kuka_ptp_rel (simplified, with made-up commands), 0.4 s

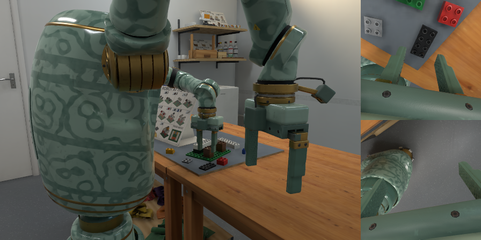R joints 13 137 -23 144 124 -50 46, 294 -373 205, 0 0 -100, 0 -100 0, 110. L joints 89 40 -97 125 -137 100 -85, 386 136 85, 0 0 -100, 64 -77 0, 45. Torso joints 256. Base. Camera 21 -745 386, 28 94 -20, 96 -29 -1

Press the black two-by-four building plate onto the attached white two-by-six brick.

L: PTP_REL {A1 0.02, A2 -1.10, A3 -2.93, A4 -1.27, A5 -0.18, A6 -3.01, A7 -8.30}
